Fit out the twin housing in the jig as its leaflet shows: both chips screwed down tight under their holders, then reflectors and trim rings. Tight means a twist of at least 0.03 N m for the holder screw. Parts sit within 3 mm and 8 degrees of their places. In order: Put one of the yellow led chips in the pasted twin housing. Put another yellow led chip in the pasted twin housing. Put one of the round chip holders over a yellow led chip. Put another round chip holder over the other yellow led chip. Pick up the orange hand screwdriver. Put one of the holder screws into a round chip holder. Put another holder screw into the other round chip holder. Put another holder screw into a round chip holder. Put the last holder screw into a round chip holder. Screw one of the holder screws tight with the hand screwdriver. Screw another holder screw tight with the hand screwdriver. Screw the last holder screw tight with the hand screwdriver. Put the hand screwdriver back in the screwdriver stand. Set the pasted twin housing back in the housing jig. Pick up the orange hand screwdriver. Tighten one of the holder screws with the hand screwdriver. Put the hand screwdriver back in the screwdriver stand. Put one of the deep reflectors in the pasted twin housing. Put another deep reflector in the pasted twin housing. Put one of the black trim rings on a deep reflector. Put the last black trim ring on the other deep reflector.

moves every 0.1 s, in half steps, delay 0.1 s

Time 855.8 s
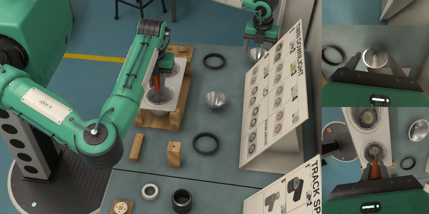C548 R485735484500600501599500488025e454694397 L578760545500600500594500465086e495702590

R497498501500414500500
R497498501500414500500
R496498499501412498500
R496498499501432498500
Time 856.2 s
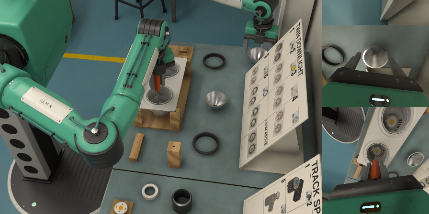C548 R485735484499600500587501550025e454694397 L578760545500600500594500465086e495702590

R498498499500468500500
hold
hold
hold
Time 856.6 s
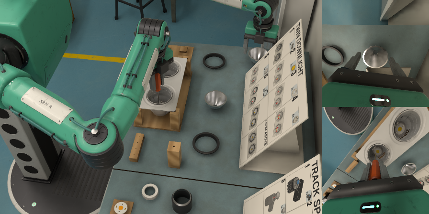C548 R485735484499600500573500568025e454694397 L578760545500600500594500465086e495702590

hold
hold
R497498501
R499498502500498500500
hold
hold
hold
R497498501
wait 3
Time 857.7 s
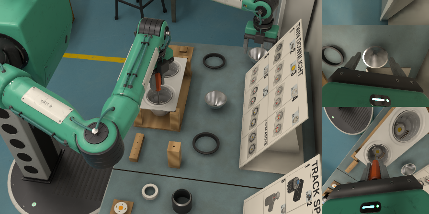C548 R485735484499600500573500569025e455694398 L578760545500600500594500465086e495702590

R498500499
R498502499
R498504499
hold
R498502499
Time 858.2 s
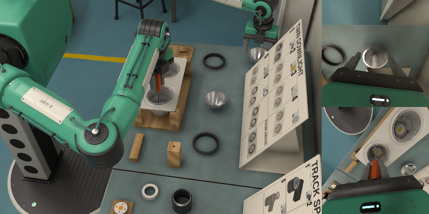C548 R485736484499600500573500569025e454695398 L578760545500600500594500465086e495702590

R498504499
R498504499
R497504501
hold
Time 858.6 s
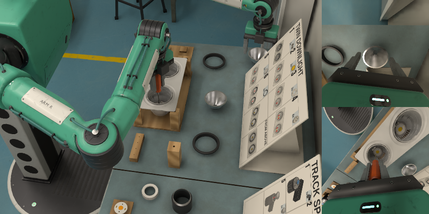C548 R485737484499600500573500569025e454695397 L578760545500600500594500465086e495702590

hold
hold
R498502499
R498504499
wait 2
R498506499
R498506499500514500500
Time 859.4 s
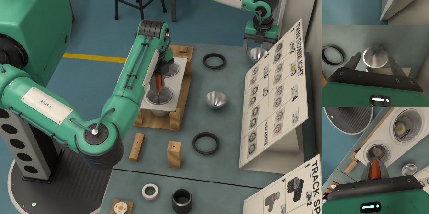C548 R485737484499600500573500569025e454695397 L578760545500600500594500465086e495702589

R498506499500536500500
R498506499500554500500
R498506499500560500500
R497506501498552499500
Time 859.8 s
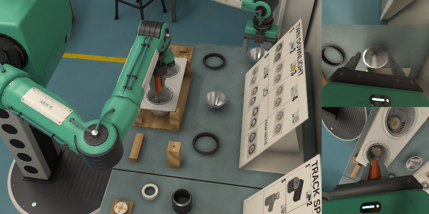C548 R485737484499600501589500546025e454696397 L578760545500600500594500465086e495702589

R497508501498536499500
R498506499500524500500
R497506501500520500500
R498506499500520500500
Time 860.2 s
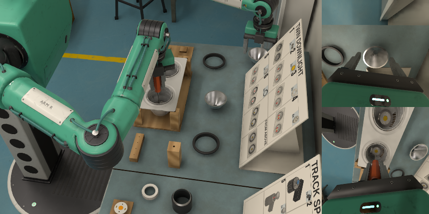C548 R485737484500600501597500523025e454696398 L578760545500600500594500465086e495702589

R498508499500522500500
R498506499500522500500
R498506499500520500500
R498506499500520500500
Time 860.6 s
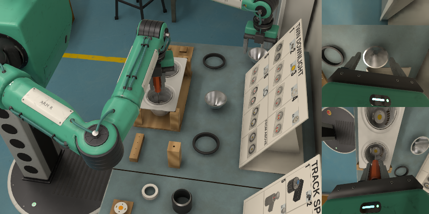C548 R485737484500600500600500508025e454696398 L577760545500600500594500465086e495702589

R498506499500520500500
R498506499500520500500
R498506499500520500500
R498506499500520500500
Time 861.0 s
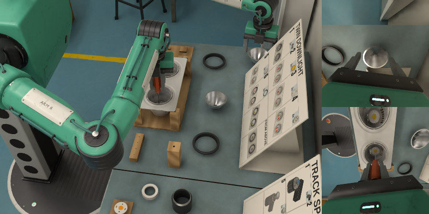C548 R485737484500600501600500494025e454697398 L578760545500600500594500465086e495702589

R498506499500520500500
R498506499500520500500
R497506501498520499500
R497506501498520499500
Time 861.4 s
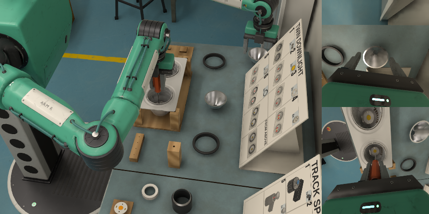C548 R486737484500600501598500480025e454697397 L578760545500600500594500465086e495702589

R498506499500522500500
R498506499500522500500
R498506499500520500500
R498506499500520500500
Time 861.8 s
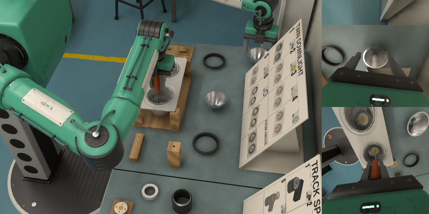C548 R485737484500600500594500465025e454697398 L578760545500600500594500465086e495702589

R498506499500520500500
R498506499500520500500
R498506499500520500500
R498506499500530500500
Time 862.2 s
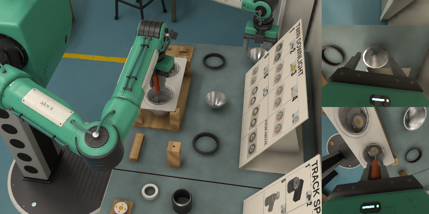C548 R486737484500600501588500453025e454697398 L578760545500600500594500465086e495702589

R498506499500544500500
R497506501498556499500
R497506501498560499500
R498508499500560500500
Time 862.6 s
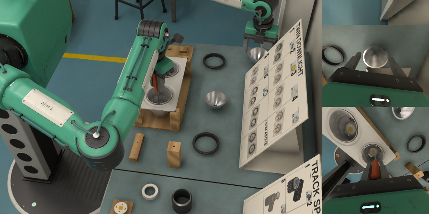C548 R486737484500600500568500427025e454698398 L578760545500600500594500465086e495702589

R498508499500560500500
R498506499500560500500
R498506499500560500500
R498506499500552500500
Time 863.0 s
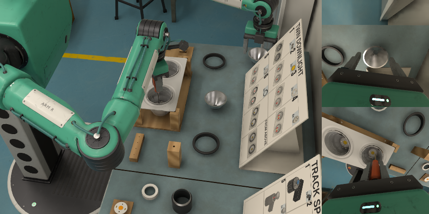C548 R486737484500600500531500405025e454699398 L578760545500600500594500465086e495702589

R498508499500536500500
R498506499500524500500
R498506499500522500500
R497506501498522499500
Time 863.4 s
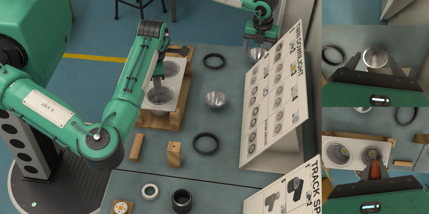C548 R486737484500600500507500400025e454700398 L578760545500600500594500465086e495702589

R497506501498520499500
R498506499500520500500
R498506499500520500500
R496506499500520500500
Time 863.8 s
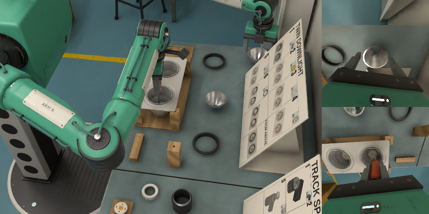C548 R486737484500600500492500400025e455700399 L578760545500600500594500465086e495702589

R496506499500520500500
R496506499500520500500
R496506499500520500500
R496508499500530500500
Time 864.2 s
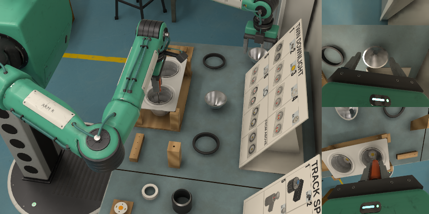C548 R486737484501600500478500403025e454700398 L578760545500600500594500465086e495702589

R496508500498544499500
R497506501497554501500
R498506499499560502500
R497502501500548500500
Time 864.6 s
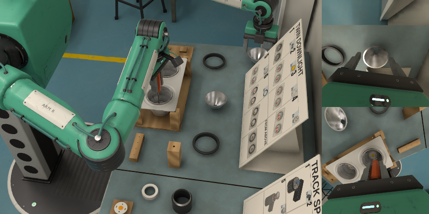C548 R486737484501600499448500415025e455701399 L578760545500600500594500465086e495702589

R496498500
R497496501500504500500
R497496501500498500500
R497496501500496500500
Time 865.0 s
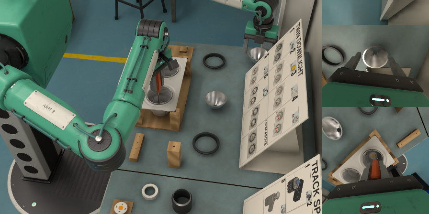C548 R486737484501600499435500424025e455702399 L578760545500600500594500465086e495702589

hold
R498498499500498500500
R498500499500496500500
hold
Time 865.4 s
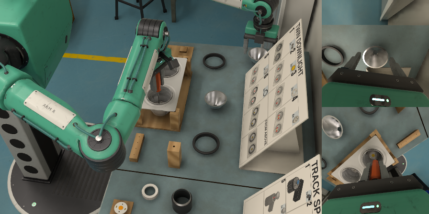C548 R485737484501600499437500422025e455701399 L578760545500600500594500465086e495702590

R498498499500498500500
R498498499500496500500
hold
R497498501500498500500
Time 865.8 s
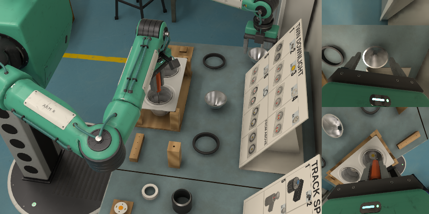C548 R486737484501600499439500420025e455701399 L578760545500600500594500465086e495702590

hold
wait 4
R498496499e499492497
Re498484495
R499496497e498480493
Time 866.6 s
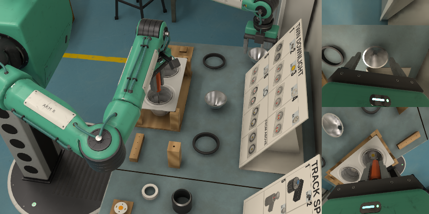C548 R486736484500600499440500420025e455701399 L578760545500600500594500465086e495702590

R497496497e498480493
hold
hold
hold
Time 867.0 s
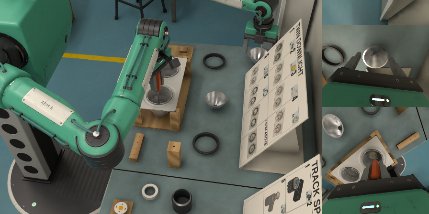C548 R486736484500600499440500420025e454697398 L578760545500600500594500465086e495701589

hold
R498498499500484500500
R498498499500470500500
R497498501500464500500
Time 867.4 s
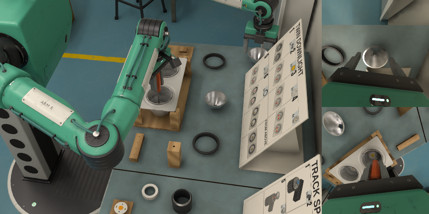C548 R486736484500600499446500416025e454697398 L578760545500600500594500465086e495702589

R499498502500464500500
R499498502500464500500
R498498499500464500500
R496498499501466498500
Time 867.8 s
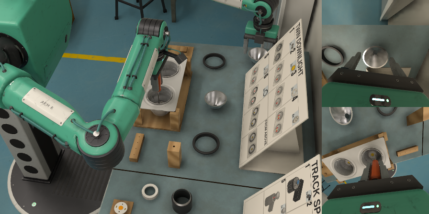C548 R486736484500600500470500405025e454697398 L578760545500600500594500465086e495702589

R496498499501466498500
R498498499500464500500
R498498499500464500500
R498498499500464500500
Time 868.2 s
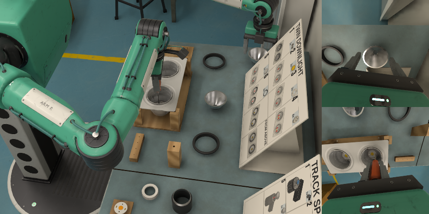C548 R486736484501600500496500400025e454697398 L578760545500600500594500465086e495702589

R498498499500464500500
R497500501500464500500
R497500501500464500500
R498498499500464500500e502494501
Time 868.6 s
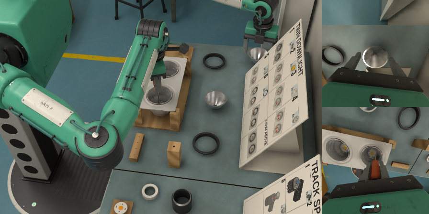C548 R485736484501600501522500403025e454697397 L578760545500600500594500465086e495702589

R498498499500464500500
R497496501500464500500
R499496502500464500500
R498498499500464500500
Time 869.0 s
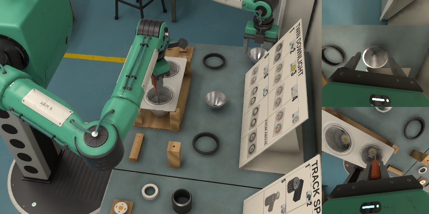C548 R486736484500600501547500412025e454696397 L578760545500600500594500465086e495702590

R498498499500464500500
R498498499500464500500
R496498500501466498500
R496498500501466498500
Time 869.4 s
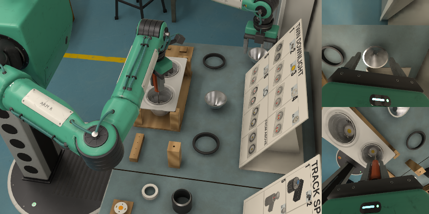C548 R486736484500600501569500428025e454696397 L578760545500600500594500465086e495702590

R499498502500464500500
R500498500500464500500
R497498501498464499500e502494501
R497498501498464499500
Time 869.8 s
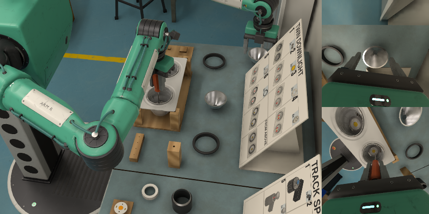C548 R486736484500600501585500448025e454697397 L578760545500600500594500465086e495702590

R497498501500464500500
R497498501500464500500
R497498501500464500500
R497498501500464500500
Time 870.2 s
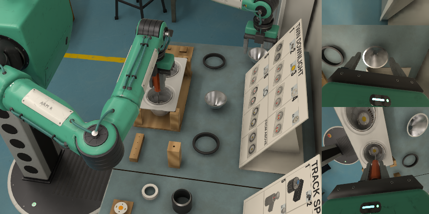C548 R485736484500600501596500473025e454696397 L578760545500600500594500465086e495703590

R498498499500466500500
R498498499500466500500
R498498499500464500500
R497498501500464500500
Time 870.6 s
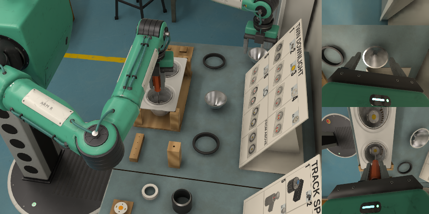C548 R485736484500600501600500498025e454696397 L578760545500600500594500465086e495703590

R497498501500464500500e498496499
R498498499500464500500
R496498499501466498500
R496502499501480498500
